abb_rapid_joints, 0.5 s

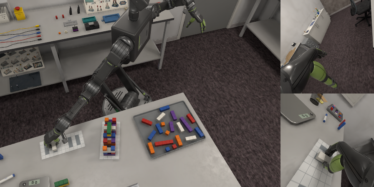R joints -24 31 92 59 -4 -64 48, -151 -781 28, -1 -1 -100, -69 -72 1, 19, tips 15 31 124, 24 65 125, 6 65 125, -10 43 56, -22 42 51. L joints 20 71 13 134 73 -98 38, 366 343 367, 0 0 -100, -100 0 0, 96, tips 15 12 123, 21 -106 124, 4 -106 125, -13 -107 122, -28 -104 102. Torso joints 445. Base. Camera 542 -1142 1469, -21 55 -81, 90 42 6
T_ROB_R: MoveAbsJ [-24.5,31.1,92.5,58.9,-4.0,-63.5,48.3], vmax, fine, tool0;
T_ROB_R: g_MoveTo 19.0;
T_ROB_R: Set_thumb [15.2,30.6,124.0];
T_ROB_R: Set_index [23.7,64.5,125.2];
T_ROB_R: Set_middle [6.0,64.6,125.0];
T_ROB_R: Set_ring [-10.3,42.9,55.8];
T_ROB_R: Set_little [-22.1,41.7,50.6];
T_ROB_L: MoveAbsJ [19.5,71.4,12.6,133.6,73.2,-98.1,37.6], vmax, fine, tool0;
T_ROB_L: g_MoveTo 96.0;
T_ROB_L: Set_thumb [15.0,12.0,123.1];
T_ROB_L: Set_index [21.1,-105.6,124.2];
T_ROB_L: Set_middle [4.0,-106.2,125.3];
T_ROB_L: Set_ring [-12.6,-106.9,121.5];
T_ROB_L: Set_little [-28.2,-104.4,102.2];
Set_torso [444.9];
Set_base [0.0,0.0,0.0];

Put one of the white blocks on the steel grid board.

T_ROB_R: MoveAbsJ [-24.1,31.7,92.1,56.7,-4.5,-61.9,48.9], vmax, fine, tool0;
T_ROB_R: g_MoveTo 4.4;
T_ROB_R: Set_thumb [18.1,59.1,112.2];
T_ROB_R: Set_index [21.4,48.6,119.4];
T_ROB_R: Set_middle [5.4,50.1,118.9];
T_ROB_R: Set_ring [-10.4,43.1,55.6];
T_ROB_R: Set_little [-21.3,41.7,51.4];
T_ROB_L: MoveAbsJ [19.6,71.4,12.5,133.7,73.3,-98.1,37.7], vmax, fine, tool0;
